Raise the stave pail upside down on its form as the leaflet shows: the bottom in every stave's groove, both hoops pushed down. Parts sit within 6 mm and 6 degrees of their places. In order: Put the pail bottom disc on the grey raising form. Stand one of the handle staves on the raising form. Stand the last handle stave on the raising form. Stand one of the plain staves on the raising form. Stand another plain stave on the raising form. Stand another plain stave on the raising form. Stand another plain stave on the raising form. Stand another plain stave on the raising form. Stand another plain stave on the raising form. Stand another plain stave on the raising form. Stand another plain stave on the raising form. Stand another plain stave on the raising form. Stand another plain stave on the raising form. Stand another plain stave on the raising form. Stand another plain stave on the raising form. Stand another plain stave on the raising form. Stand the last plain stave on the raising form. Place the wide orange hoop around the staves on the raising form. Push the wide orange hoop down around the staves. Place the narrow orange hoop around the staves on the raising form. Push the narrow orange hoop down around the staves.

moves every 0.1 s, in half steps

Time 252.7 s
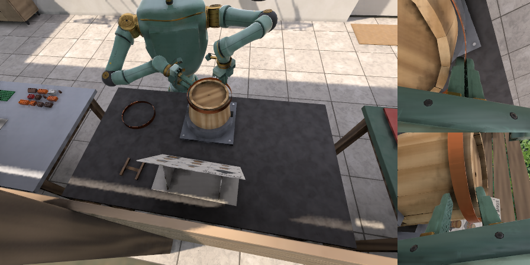C558 R480680433579525444520403485036e366679458 L523681439507599508572490568002e573627483

hold
hold
R498498501500500500464
hold
hold
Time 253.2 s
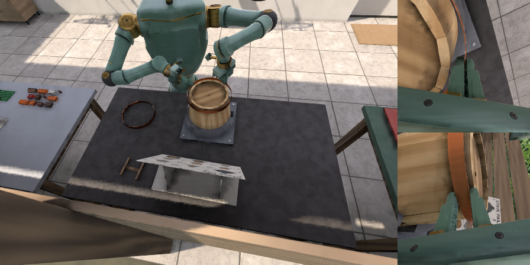C558 R480680433579525444520403485020e366679458 L523681439507599507572490568002e573627483

hold
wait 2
L500498500500500500514
L500498500500500500509
R501498502
hold
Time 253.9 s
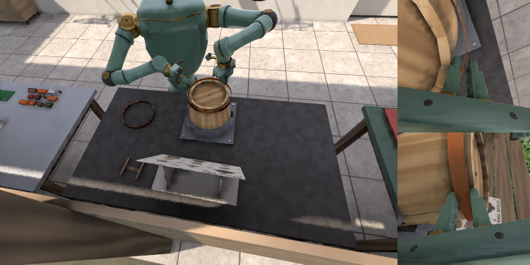C558 R480680433579526444521403484020e366679458 L523681439507599508572490568011e573627482

L498494501
L498482501
L497470499
L497460499
R496502500 L497456499
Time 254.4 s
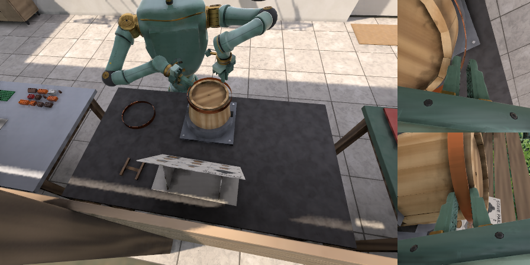C558 R480680433579526444521403484020e366679458 L523674438507600507572490568011e572624483

R490512498498500496500 L496458500
R490524498 L496468500
R495534498 L497476499
R498540501 L500486500
R499544503 L500494500
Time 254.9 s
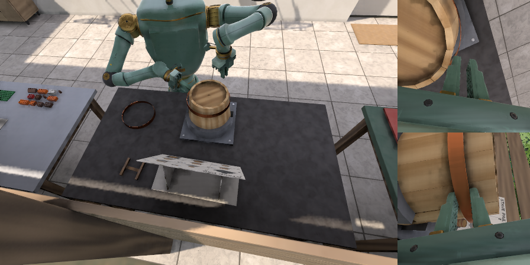C558 R479689433579525444519403485020e363683462 L522668438507599507572490568011e571620483

R499542503
R500538500
R500532500
R499522503
R499514503500500500514
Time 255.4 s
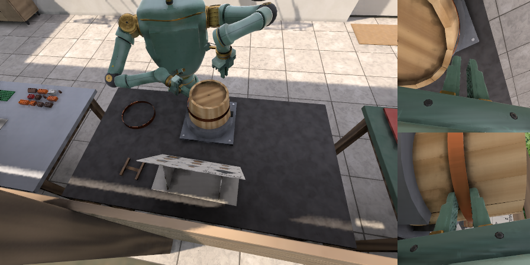C558 R479697433579523444519403486020e363689466 L522668438507599508572490568011e570620483

R499508503501500502505
hold
hold
hold
hold
R500502500
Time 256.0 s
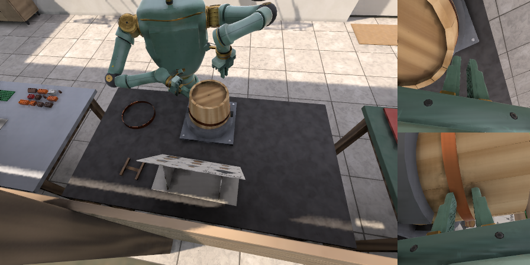C558 R479698433579524444519403485025e363689467 L522668438507599508572490568011e570620483

R500506500498500496500
R500510500496500495500
R500514500495500494500
R498516501495500494500
R498516501496500495500
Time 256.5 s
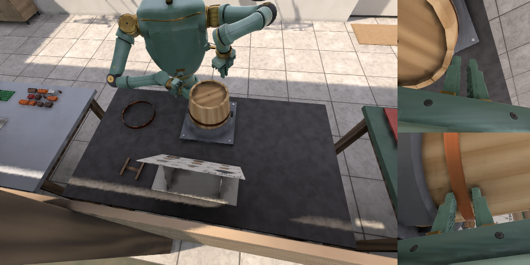C558 R479702433580519443515402489025e362693471 L522668438507599508572490568011e570620483

R500516500496500495500
R500516500497500493500
R499516503497500493500
R500516500496500495500
R501514502496500495500
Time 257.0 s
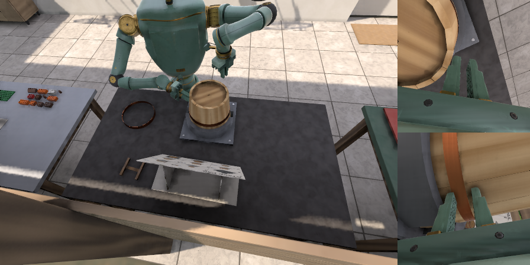C558 R478706433581512443510401493025e362698476 L522668438507599507572490568011e570620483

R500516500
R502512499
R501508502
hold
R500506500
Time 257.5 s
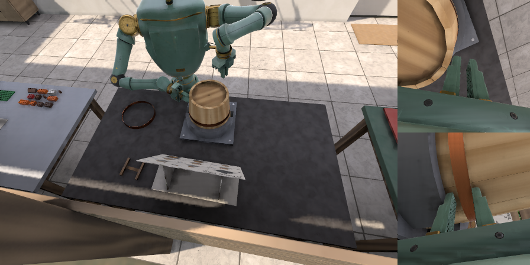C558 R478708433581510443509401494026e362701479 L522668438507599508572490568011e571620483

hold
hold
R495498502
R490492507
R479486516
R469482523501500502505 L499498503501498502525
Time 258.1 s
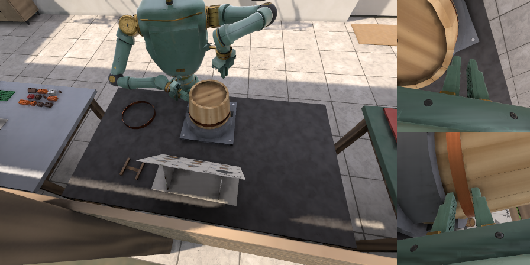C558 R476707435581511443509401493025e360699479 L522668438507599508572490568011e570620483

R467484515505506506500 L498492505508484507500
R468488501511514515500 L499488507518470516500
R457496487516520521500 L501492508525462522500
R443504475521524526500 L501494508528458523500
R431510468522526525500 L501496508530454522500
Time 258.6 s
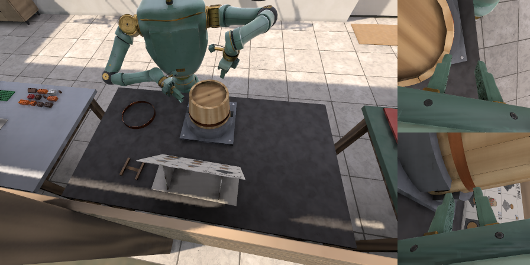C558 R462705433567532434523405477030e354693477 L522666439485595526550485585036e572623483

R424514462524526524500 L503498507530452522500
R423518460523524522500 L506500504530454522500
R423518460522522521500 L510502502530454522500
R421518461523522518500 L509504500531454521500
R421516461523522516500 L510504498532454518500
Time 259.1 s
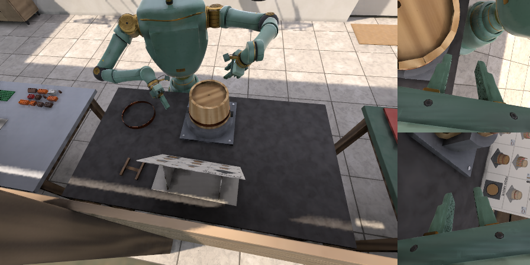C558 R441710423544558432532418452030e346683475 L524666440453579538514464592036e576632485

R422518463522522514500 L511504495532456518500
R423516465522522514500e476460496 L512504492532456518500
R422516468524522513500 L513504490532454518500
R420516468525522513500 L514504487533454520500
R419514471525522513500 L513506485535456519500
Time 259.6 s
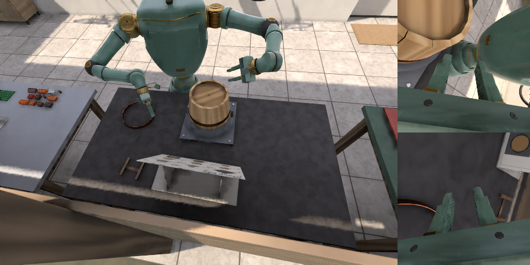C558 R419715413523576440528435429030e340673475 L528668437425557533486437576036e580641489

R419514475527522512500 L514504483535456519500
R418516478531524510500 L516504482535456519500
R419514482532528507500 L515502480535458519500
R425514486532528507500 L517504479535458519500
R432516491534528507500 L516502477536458521500
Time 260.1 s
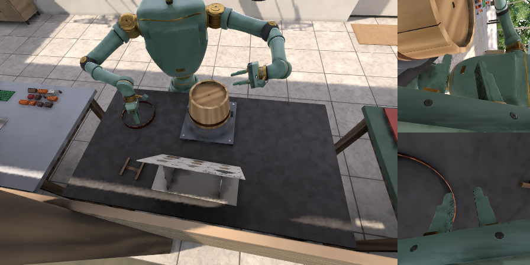C558 R398719408505592461513461409030e337667474 L532669431407533514475413542036e584648495

R444518497536526506500 L516502477536458521500
R457518502535526504500 L516502477536458521500
R471520504529524502500 L515502480536460521500
R483518506522518501500 L516500482534462522500
R491514504513512501500 L514500487523472516500
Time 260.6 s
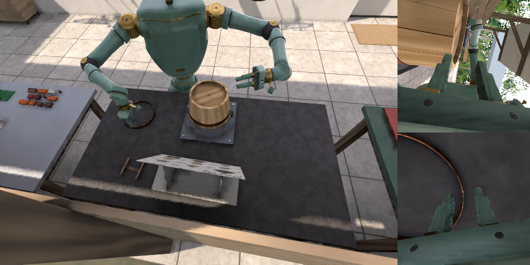C558 R389724409498599487493487401030e341665470 L536670425402514486485401503036e588653504

R496510502506506499500 L512500492513482509500
R498506501 L506500495507492506500
L502500499503498501500
hold
hold
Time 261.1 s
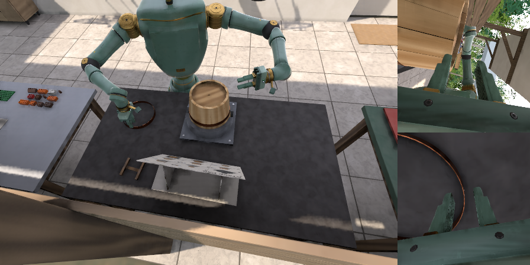C558 R389726409498599489492489401030e341665469 L537670424403512481488401497036e588653506

R499510498
R498522496
R501530497
R499530498
R500526500
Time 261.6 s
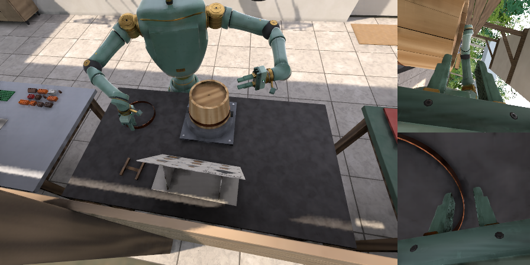C558 R388732408498599489492489401030e342668469 L537670424403512481488401498036e588653506

R501520502
R501514502
R500508500
hold
hold
hold
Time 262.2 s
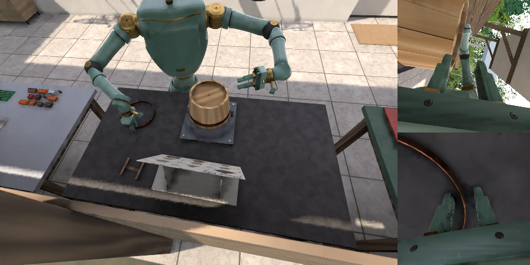C558 R389735408498599489492489401030e343670469 L537670425403512481488401498036e588653506

R498500501500502500470
hold
hold
hold
R501490502
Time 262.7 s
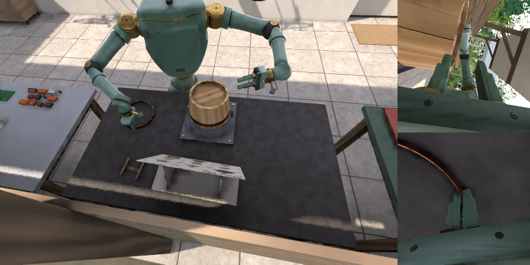C558 R388735408498599489491489401001e343670469 L537670424403512481488401498036e588653506

R501476502
R503456501500504500500
R505434502501514497500
R514418502502524495500 L498498501
R525410502504530494500 L496498502
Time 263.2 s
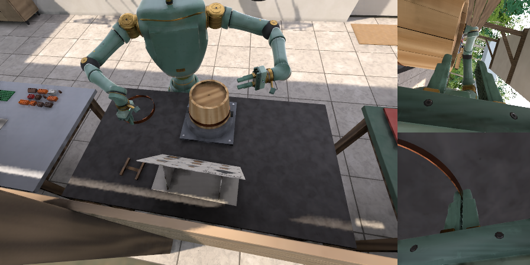C558 R391719408499599489478489403001e342664468 L537670424403512481488401498036e588653506

R538406501505530496500
R547408501503528497500 L496500502
R555410501503526497500 L495500502
R560416501505526498500 L494500501e500494496
R564422502505524498500 L496500500
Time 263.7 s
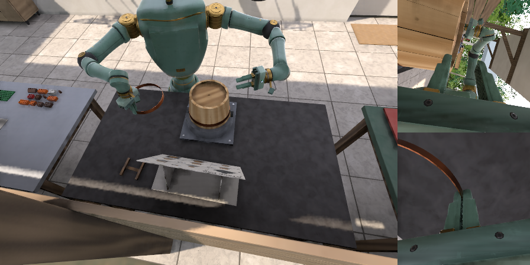C558 R405696408500600492453493412001e348651459 L536670424403512481488401498036e588652506

R571426501504522498500 L496500500
R577430500502522499500 L496498500
R579436499502522499500 L496498500
R583442500504520498500 L496500500
R588448500502518499500
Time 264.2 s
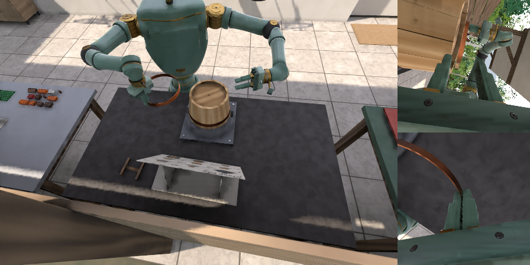C558 R424680408499600494437495422001e364637450 L535670424403512481488401498036e588652506

R590452499502518499500 L498500501
R591458498502520499500 L498500501
R594466499500520500500 L496498500
R598470497500518500500 L496498500
R598476499501518502500
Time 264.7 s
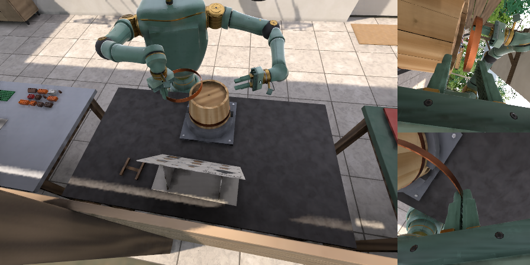C558 R452669407497600496423495436001e389626446 L534670424403512481488401498036e588652506

R598482497499520503500 L498500501
R599490497497522503500
R598500497497524503500
R578508498497524503500
R549512497495520504500
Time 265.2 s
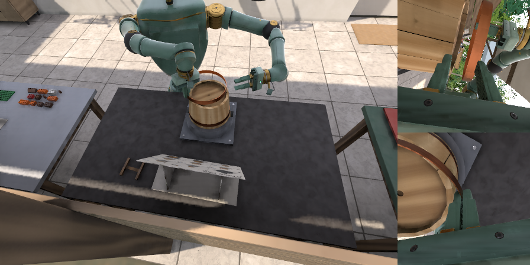C558 R476669407491600496411490455001e421623451 L534670424403512481488401498036e588652506

R523510498497512503500
R506506499 L496498502
hold
R498498501499500498500
hold
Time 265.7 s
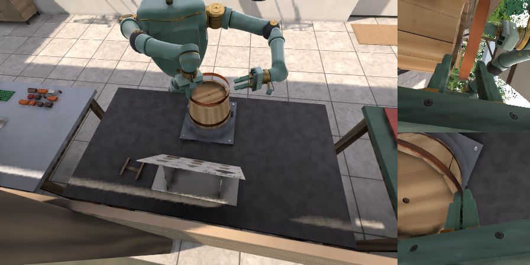C558 R478670406490599495410488459001e426624453 L533670424403512481488401498036e588652506

hold
R504504498501498497500 L498504501
R507508497503498497500 L494508501
R508510499 L489510500
R506510499502500499500 L485510500
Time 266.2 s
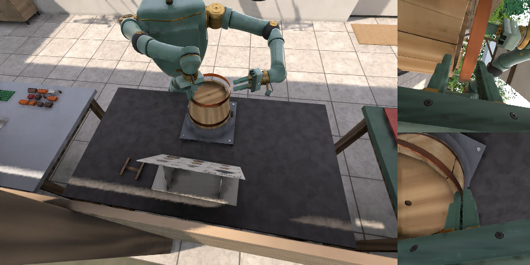C558 R480672406491599496410490458001e428626453 L532672424403512481488401498036e588653505

R503510501 L479508498
R501510502 L479506497
R498508501 L481502498
R498504501 L484500498
L488500499
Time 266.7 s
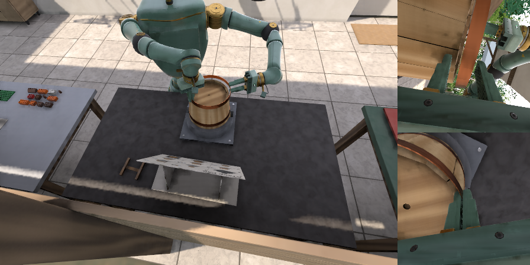C558 R480675406491599497410490458001e428628453 L527674423403512481488401498036e587654504

L494500501
L496498502
hold
hold
L500500500500500500464
hold
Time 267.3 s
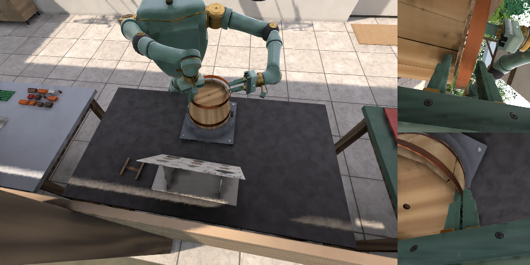C558 R480675406491599497410490458001e428628453 L526674422403512481488401498025e587654504

hold
hold
hold
hold
R501498502501500497514
R501498502501500497510
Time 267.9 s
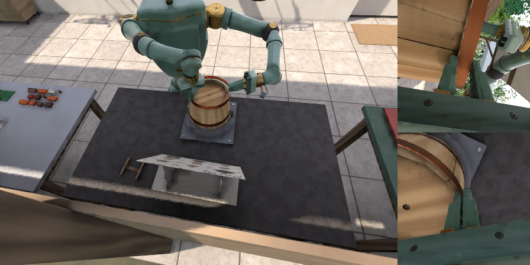C558 R480675406490599496410490458014e429628453 L527674422403512481488401497020e587654504

L499498503
hold
R501492502 L499500503
R501482502 L499506503500500500500
R502470504 L500512504
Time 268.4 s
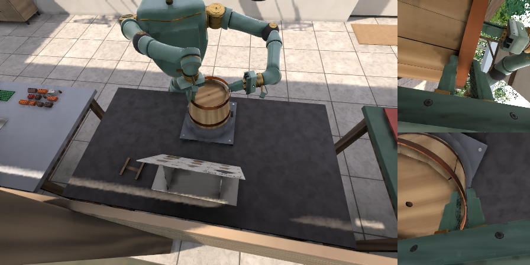C558 R480672406491600497410491458011e429627453 L526675423403513481487401497020e587654504

R503460503 L499516503
R503456503 L499518503
R503458503 L501516502
R503466501 L500510500
R503476501 L500506500
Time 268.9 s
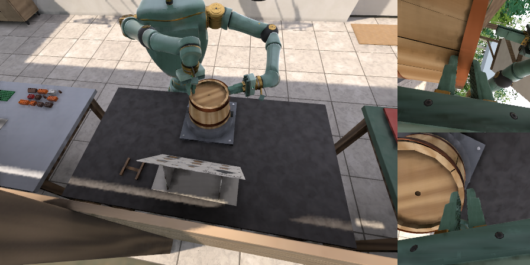C558 R481662406491600497410491458011e436623458 L526679423403513481488401497020e587656503

R503484501 L501502502500500500514
R501492502498500501500 L501502502500500500506
hold
L498498501
hold
hold
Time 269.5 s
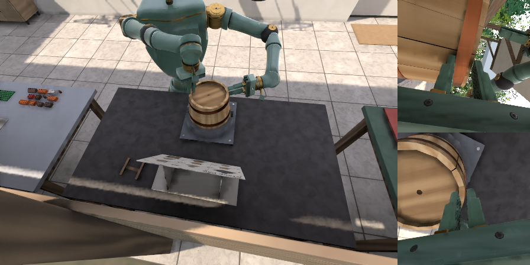C558 R481661406491600497410490458011e438622460 L527680423403513481488401497026e587656503

hold
hold
L498496501
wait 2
L496498502
L498502501
L499508503
L501512502
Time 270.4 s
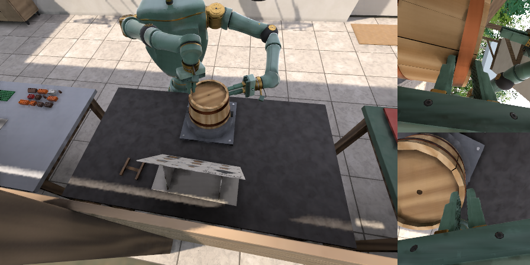C558 R481661406491600497410490458011e438622460 L526681423403512481488401497026e587657503

L501514502
L500514500
L501516502
L501516502
L500512500498500501500
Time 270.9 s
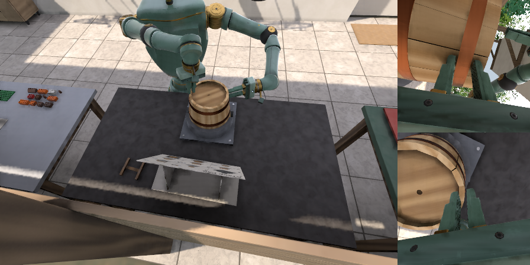C558 R481661406491600497410490458011e438622460 L527685423403512481488401498025e586658503

L500510500
L500510500
L498508501
L499508503
hold
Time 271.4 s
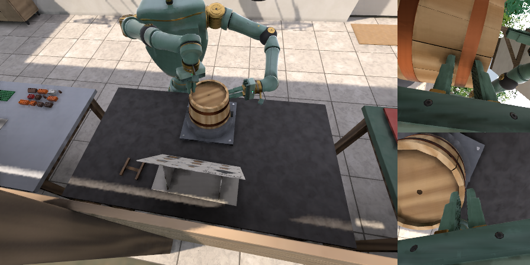C558 R481661406491600496410490458011e438622460 L527686423402511481489401499027e586659502

L498506501
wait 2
L503498501
L510490502
L525484506
R496494502500500500540 L540478510500500500535
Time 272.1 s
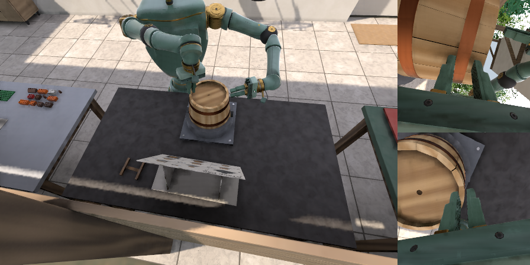C558 R481661406491600497410490458011e438623460 L531684424403512481488401498026e586658503

R488476499501498497540 L549462517
R476460496502494495540 L554450526
R455458492504492494513 L557450549501500497500
R440468490506494493500 L555460563
R450478492504496494500 L543470555500500500500
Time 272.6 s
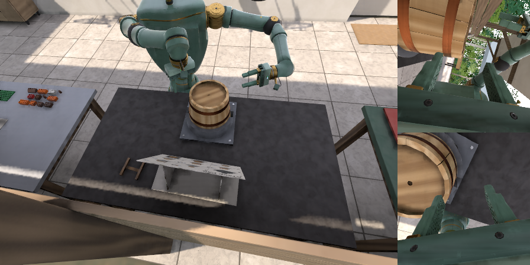C558 R471652404496600499412496453060e426618455 L546673435403513480487401497061e591652515

R469484494502496495500 L527480536
R486492498 L515490518
hold
hold
hold
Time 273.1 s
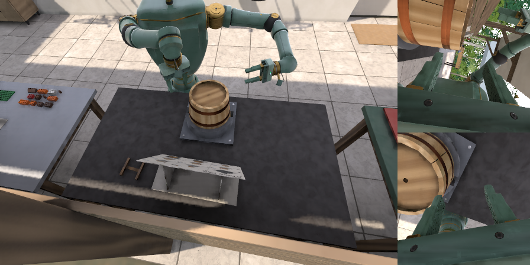C558 R468651403498600499412498452060e421617453 L548671438403513480488401498061e592650519

hold
hold
hold
hold
hold
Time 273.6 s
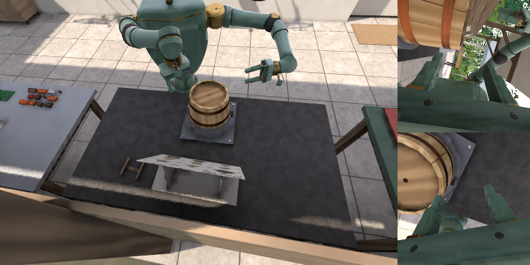C558 R468651403498600499412498452060e421617453 L548671438403513480488401498061e592650519

hold
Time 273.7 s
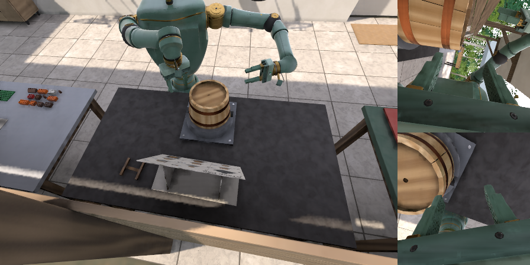C558 R468651403498600499412498452060e421617453 L548671438403513480488401498061e592650519

hold
hold
hold
hold
hold
hold
L501500502
hold
hold
L498500501
done
